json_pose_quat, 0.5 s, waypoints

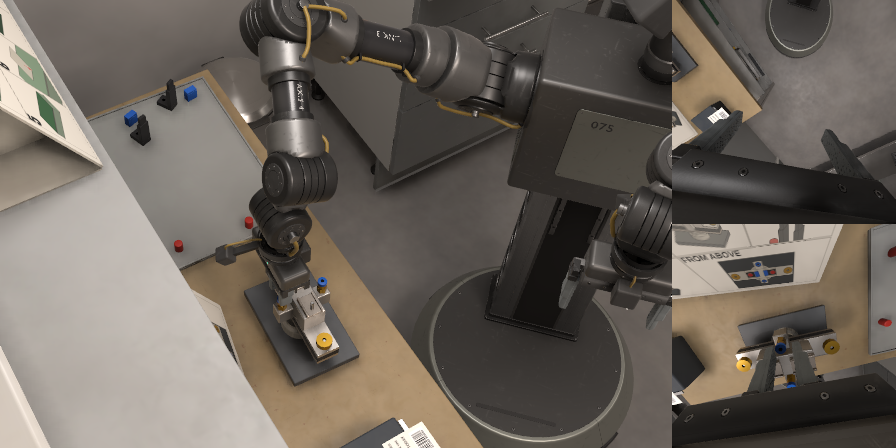R 442 -495 141, 0 1 -100, -74 -67 0, 24. L 458 -20 342, 0 0 -100, 0 100 0, 110. Base. Camera 1225 -267 1502, -56 -11 -82, -25 97 5
{"right": {"position": [0.442, -0.495, 0.141], "rotation": [0.003, -0.914, 0.405, 0.001], "gripper": 0.024}, "left": {"position": [0.458, -0.020, 0.342], "rotation": [0.001, 0.000, -1.000, 0.000], "gripper": 0.110}, "base": [0.000, 0.000, 0.000]}

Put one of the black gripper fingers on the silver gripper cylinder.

{"right": {"position": [0.370, -0.576, 0.158], "rotation": [0.001, -0.859, 0.511, 0.002], "gripper": 0.038}, "left": {"position": [0.457, -0.020, 0.342], "rotation": [0.000, 0.000, -1.000, 0.000]}}
